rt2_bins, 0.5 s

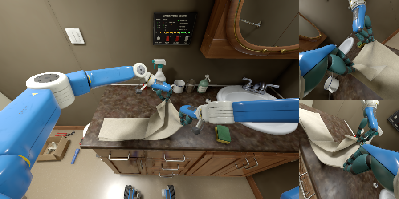R 448 -169 965, 1 0 -100, 90 44 1, 0, tips 14 39 125, 22 47 125, 8 49 125. L 578 -91 993, -1 -23 -97, 5 97 -23, 0, tips 14 -37 125, 21 -50 126, 2 -49 125. Base. Head 0 46. Camera 135 -1 1452, 70 0 -72, 0 -100 0

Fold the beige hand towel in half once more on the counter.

0 121 89 80 128 128 91 255 128 128 128 128 128 128 128 128 128 128 77 88 134 128 129 255 128 128 128 128 128 128 128 128 128 128 128 128 128 128
